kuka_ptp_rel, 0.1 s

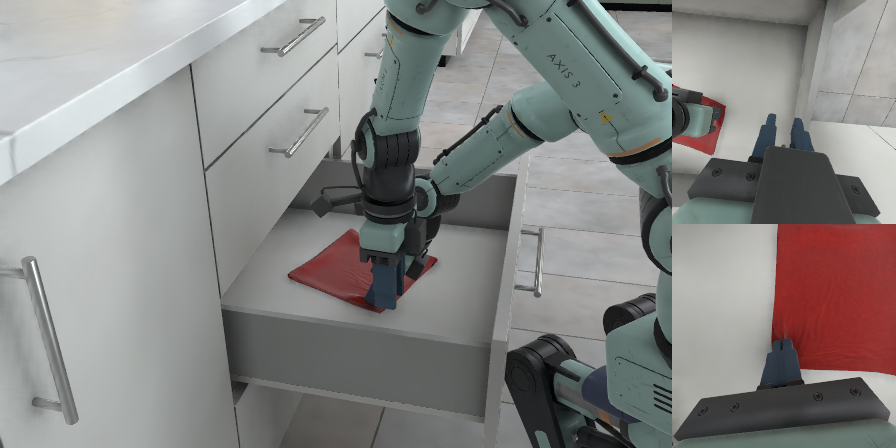R joints -54 85 -40 61 37 21 157, 431 228 381, 32 25 -91, 61 -79 0, 2. L joints 39 13 23 124 -39 29 -129, 261 311 515, 0 -2 -100, -64 77 -2, 24. Torso joints 32. Camera -431 761 1075, 77 -41 -48, -49 -87 -3

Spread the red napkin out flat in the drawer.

R: PTP_REL {A1 -0.53, A2 -1.59, A3 -0.13, A4 1.28, A5 -0.19, A6 0.44, A7 -0.34}
R: GRIP(0.0)
L: PTP_REL {A1 0.07, A2 -0.19, A3 0.10, A4 0.03, A5 0.22, A6 0.11, A7 -0.17}
